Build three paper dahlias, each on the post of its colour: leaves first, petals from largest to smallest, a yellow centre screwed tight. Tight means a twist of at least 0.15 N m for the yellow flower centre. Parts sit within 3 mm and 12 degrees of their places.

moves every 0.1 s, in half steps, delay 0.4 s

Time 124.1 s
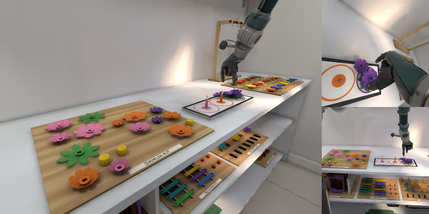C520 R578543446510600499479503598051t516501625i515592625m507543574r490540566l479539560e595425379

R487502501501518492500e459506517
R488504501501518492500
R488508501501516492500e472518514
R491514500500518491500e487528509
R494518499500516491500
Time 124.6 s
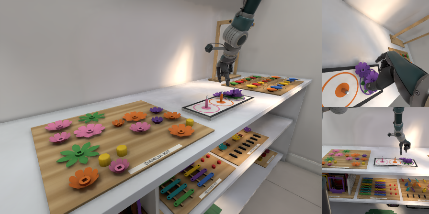C520 R573543448517598496497504600052t515501625i515592625m506543574r490540566l479539560e584424384

R496518498501514494500
R496514498500512496500
R499510497500510496500
R497508497502508496500
R499504497
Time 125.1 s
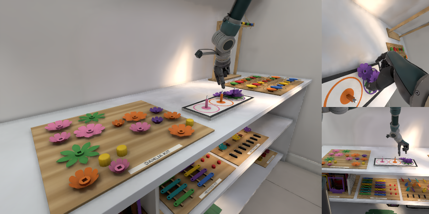C520 R570548449525597493514504599052t516501625i515592625m506543574r490540566l479539560e576429388

R499502497500502500500
hold
hold
hold
hold
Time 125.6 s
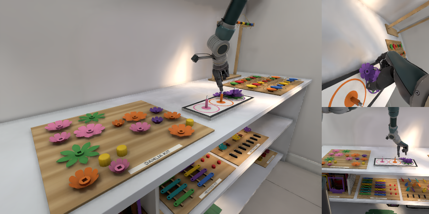C520 R570550449526596492520503598052t515501625i515592625m506543574r490540566l479539560e573432389

R502496495
hold
hold
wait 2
R500500496e506512501
hold
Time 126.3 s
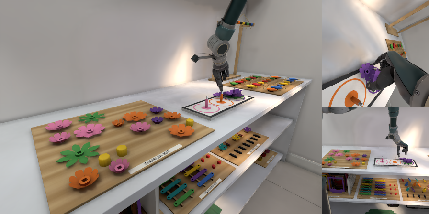C520 R570550449526596491520503598052t515501625i515592625m506543574r490540566l479539560e573432389

R503500497501500498500
hold
hold
R500496496
hold
hold
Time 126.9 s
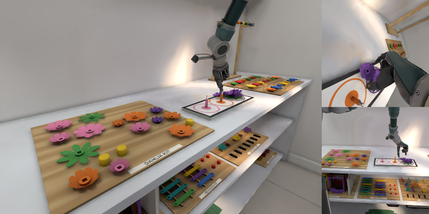C520 R570551449527596491520503598052t515501625i515592625m506543574r490540566l479539560e574433389

Rt500503500i500496500
Rt500504500i500495500
Rt499504500i499495500
Rt499504500i499495500
Rt500504500i500495500
Rt500504500i500495500
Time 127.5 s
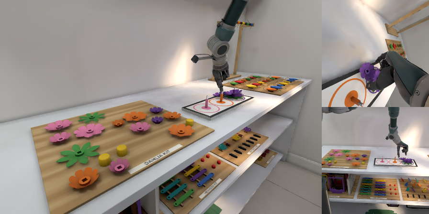C520 R570551449527596491520503598049t516503625i515590625m506543574r490540566l479539560e574433389

Rt500504500i500495500
Rt500503500i500495500
Rt500503500i500495500
Rt500503500i500495500
Rt500504500i500495500
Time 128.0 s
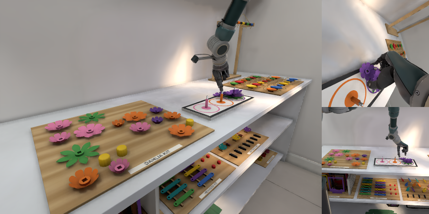C520 R570551449527596491520503598039t515508625i515582625m506543574r490540566l479539560e574433389

Rt500504500i500495500
Rt500504500i500495500
Rt500504500i500495500
Rt500505500i500495500
Rt500505500i500495500
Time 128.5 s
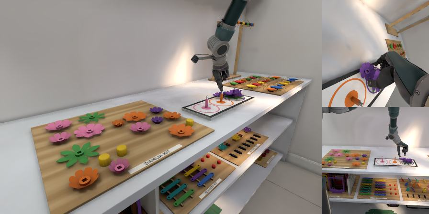C520 R570551449527596491520503598031t515513625i515575625m506543574r490540566l479539560e574433389

Rt500505500i500495500
Rt500505500i500495500
Rt500505500i500495500
Rt500505500i500494500
Rt500505500i500494500
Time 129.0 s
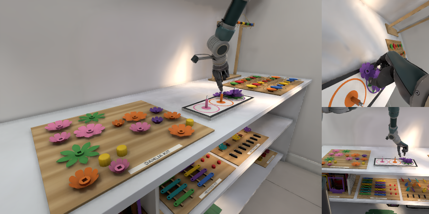C520 R570551449527596491520503598021t515520625i515568626m506543574r490540566l479539560e574433389

Rt500505500i501494500
Rt500505500i501494500
Rt500505500i501494500
Rt500506500i501494500
Rt500506500i501495500
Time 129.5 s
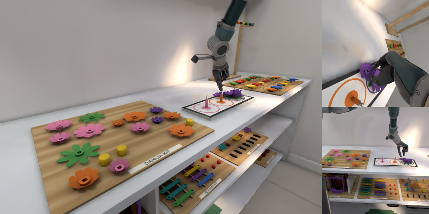C520 R570551449527596491520503598011t515526625i516561626m506543574r490540566l479539560e574433389

Rt500506499i500497499
Rt500506500
Rt500505500
Rt500505500
Rt500503499i500501500
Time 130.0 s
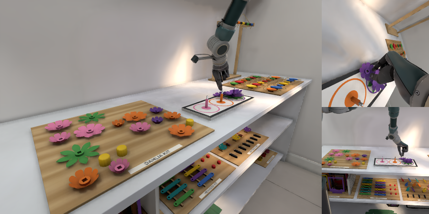C520 R570551449527596491520503598000t515535625i517552626m506543574r490540566l479539560e574433389

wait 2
Rt500504499i500500501r500500499
Rt500505499i500499500m500500499
Rt500506498i500498499l500500499
Rt501506498i501495498m500500497r500500497l500500498
Rm500500497l500500497
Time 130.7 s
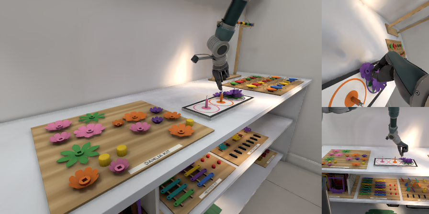C520 R570551449527596491520503598000t515537625i517549625m506543574r490540566l479539560e574433389

Ri501495499m500500497r500500497
Rm500500497r500501498l500500498
Rr500501498l500501498
hold
hold
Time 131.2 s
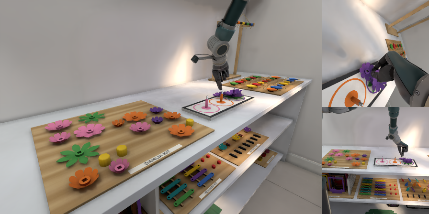C520 R570551449527596491520503598000t515540624i517551625m506543571r490540563l479539557e574433389

hold
Re517512497
Re525514494
hold
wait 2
R499496497t500503499i500497499
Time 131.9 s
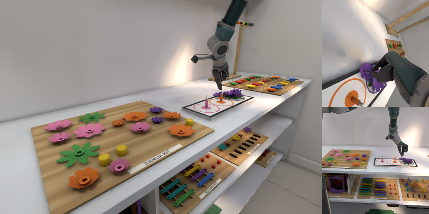C520 R570551449527596491520503598000t515540624i517551625m506543569r490541561l479540555e577434388

Rt500489501i499512502m500500501r500500501l500500501
R501496498t500472501i498529502m500500504r500499503l500500502
Rt500464500i498538500m500500505r500499505l500500503
Rt500471499i499527499m500500502l500500502
Ri500517498m500500502l500500502
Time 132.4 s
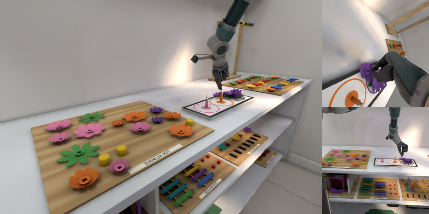C520 R570551449527596491520503598000t515539624i517551626m506543569r490541561l479540555e577434388

Rl500499502
hold
hold
hold
hold
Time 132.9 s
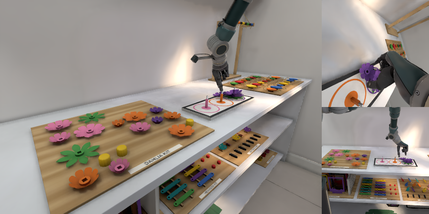C520 R570551449527596491520503598048t515503625i515589626m506543573r491540566l478540558e577434388

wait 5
R500498496
R500500496
R500502496
R501504498e497510501
R501504498e497512501
R502506496
R500504496e497510501
R500506496e497512501
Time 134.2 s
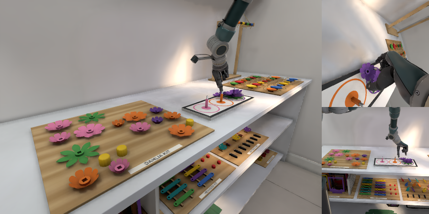C520 R570551449527596491520503598052t515501624i515592626m506543574r491540566l478539560e577435388

R502508496e497514501
R502508496e497514501
R502506496e497512501
R500506496e497512501
R500506496e497512501
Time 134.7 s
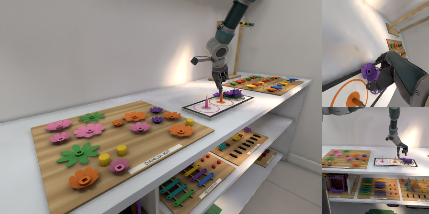C520 R570554449527596491520503598052t515501624i515592626m506543574r491540566l478539560e577437388

R502508496e495514502
R502506496e497514501
R501504498
R502504496
R502504496e495508502
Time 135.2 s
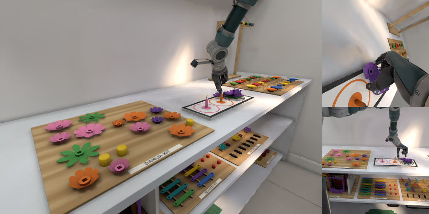C520 R570556449527596491520503598052t515501624i515592626m506543574r491540566l478539560e577439388

R500502496e497508501
hold
Re497506501
R502500496
hold
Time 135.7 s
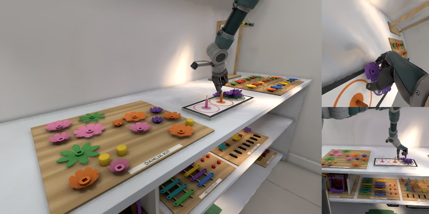C520 R570558449527596491520503598052t515501624i515592626m506543574r491540566l478539560e577442388

hold
hold
Rt500504500i500498500
Rt500506500i500496500
hold
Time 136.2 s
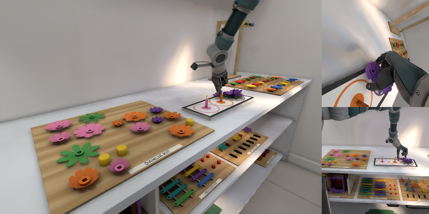C520 R570559449527596491520503598052t515501624i515592626m506543574r491540566l478539560e577442388

Rt500505500i500496500
Rt500505500i500496500
Rt500505500
Rt500504500i500496500
Rt500504500i500496500
Ri500496500
Rt500503500i500501500
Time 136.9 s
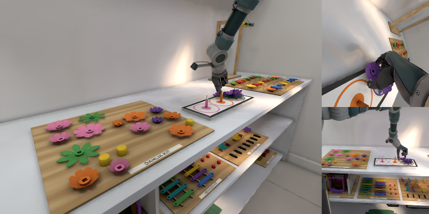C520 R570559449527596491520503598040t515510624i515586626m506543574r491540566l478539560e577442388

Ri500497500m500500499r500500499l501500499
Rm500500497r500500498l501500498
Ri500495500r500500497l501500497
Rt500503500i500495500m500500497r500500497
Rm500500497l500500498
Rt500504500r499501498l500501498
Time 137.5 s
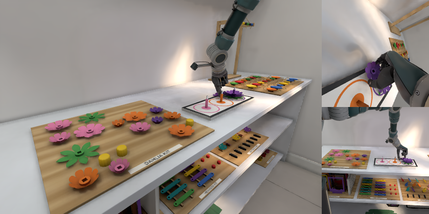C520 R570559449527596491520503598036t515513624i515583626m506543573r491540565l479539559e577442388

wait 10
R500494496
R500484496e495490502
R502470496e497476501
R501454498e503464499
R502452496e505462498
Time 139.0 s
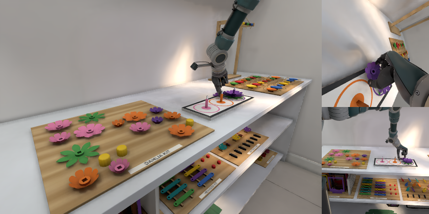C520 R570558449527596491520503598035t515513624i515582626m506543569r490540561l479540555e577442388

R502456496e500464500
R502460496e497466501
R499462497e495466502
R500470496e487470505
hold
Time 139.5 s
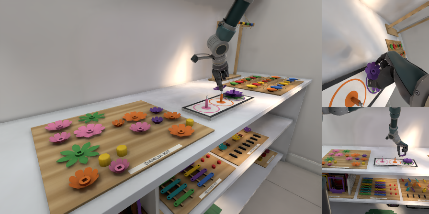C520 R570548449527596491520503598035t515513624i515582626m506543569r490540561l479540555e578432388

R502496496
hold
hold
hold
R504496495501500503500
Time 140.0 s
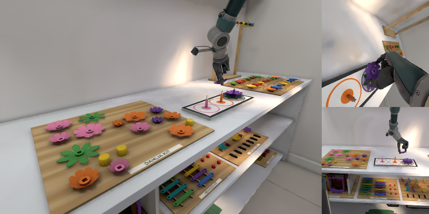C520 R570543449527596491520503598035t515513624i515582626m506543569r490541561l479540555e577426388

R509496495502500505500
R519494493503498508500
R526494492506496511500
R533496491506496516500e557508475
R534498489505494518500
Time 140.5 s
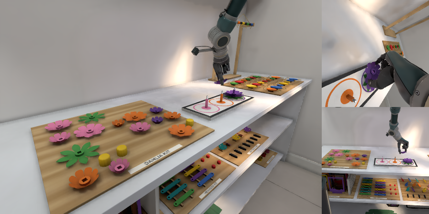C520 R571543449525596492520503598035t515513624i515582626m506543569r490541561l479540555e579427387

R532496488507494519500
R534498489507494519500
R536500488507494519500
R538502489505494518500
R534504489506496516500
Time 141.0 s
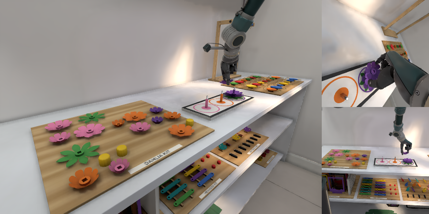C520 R577543448514599497516501599035t515513624i515582626m506543569r490541561l479540555e590427383

R527506488505496513500
R518504490502496510500
R511502494502498505500
hold
hold
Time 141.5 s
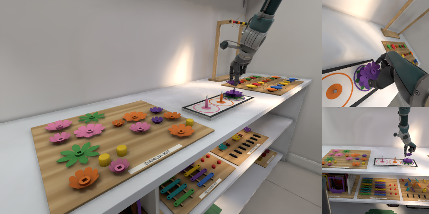C520 R586544446497600503511497599035t515513624i515582626m506543569r490541561l479540555e596425379

R499498497
hold
hold
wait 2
R498498499
hold
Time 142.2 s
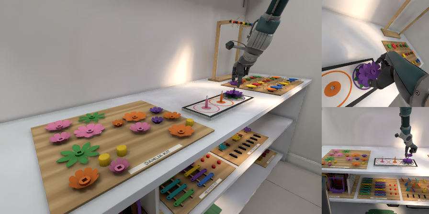C520 R587544445494600504510497599035t515513624i515582626m506543569r490541561l479540555e597426379

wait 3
R500500496
R498502495499500497500
R497504497
R499506497
R501506498
R502508496
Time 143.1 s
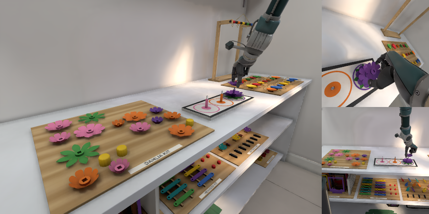C520 R587545445495600504510497599035t515513624i515582626m506543569r490541561l479540555e597426379

R499508497
R499508497
R501506498
R499506497
R500506496
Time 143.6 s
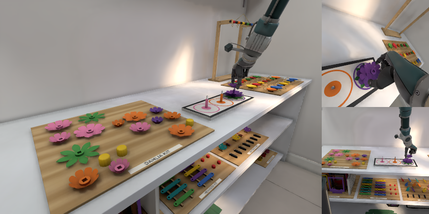C520 R587547445495600503510497599035t515513624i515582626m506543569r490541561l479540555e597428379

R500504496
hold
hold
hold
R501498498500498500500
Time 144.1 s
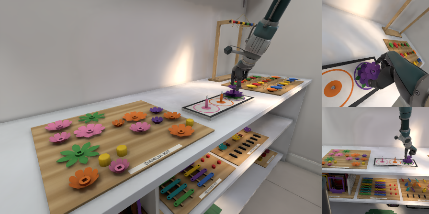C520 R587549445495600503510497599035t515513624i515582626m506543569r490541561l479540555e598430379

hold
R502500496499498502500
hold
R501500498
R501502498
hold
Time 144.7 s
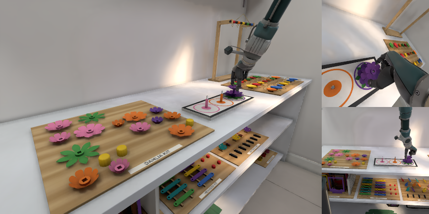C520 R587549445495600503509497600035t515513624i515582626m506543569r490541561l479540555e598431379

R499502497
R499502497
hold
R502504496
R502506496
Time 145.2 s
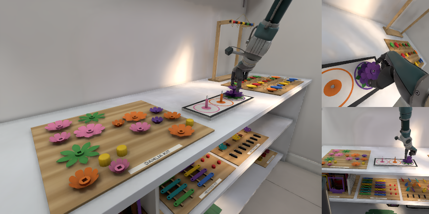C520 R587550445495600503508498600035t515513624i515582626m506543569r490541561l479540555e598431378

R501508498
R499506497
R501504498
hold
R499500497
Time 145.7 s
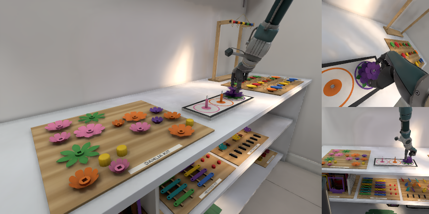C520 R587552445495600503508498600035t515513624i515582626m506543569r490541561l479540555e598433378

hold
hold
hold
Rt501503500i500498500r500501499
Rt500501500i500499500r500500499
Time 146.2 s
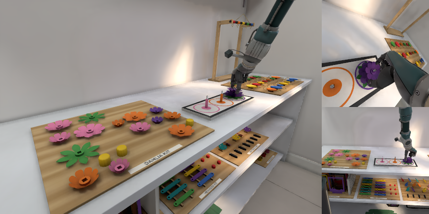C520 R587553445495600503508498600034t515513624i515581626m506543569r490541561l479540555e599434378

R501498498t500499500i500501500r500500501
Rt500498500i500501500r500500501
Rt500498500i500502500
Rt500498500i500503500
Rt500494500i500506500m500500501l500500501
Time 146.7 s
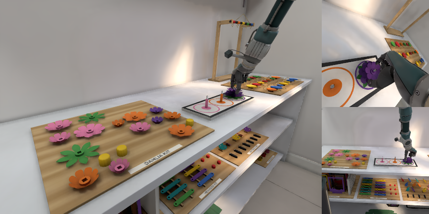C520 R587553445495600503508498600035t515513624i515582626m506543569r490541561l479540555e599434378

Rt500493500i500507500m500500503r500500502l500500502
Rm500500504
Rm500500504r500500502l500500502
Rr500500502
Rr500500502l500500501
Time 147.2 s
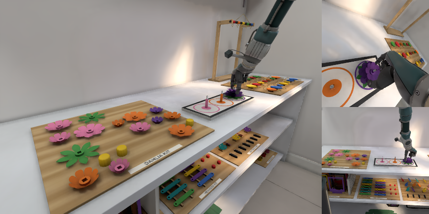C520 R587553445495600503508498600040t515509625i515585626m506543569r490541562l479540555e599434378

Rl500499501
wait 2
R499496497l501500501
R499494497l501500501
R499490497
R502484496
R502470496
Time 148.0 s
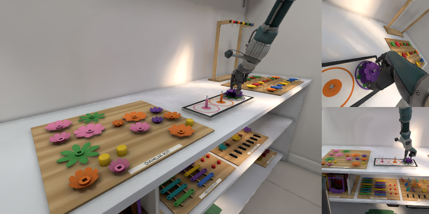C520 R587553445495600503508498600048t515504624i515590626m506543574r490541566l478539559e599434378

R499462497
R499464497
R499474497
R501484498
hold
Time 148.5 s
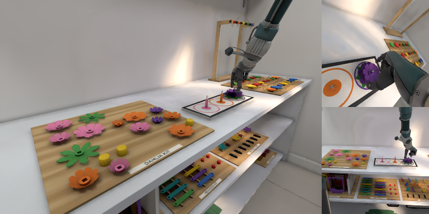C520 R587549445495600503509498600048t515504624i515590626m506543574r490541566l479539559e598431379

hold
hold
R495498496t500504500i500497500
R490496493500498500500
R483496488501496498500t500504500
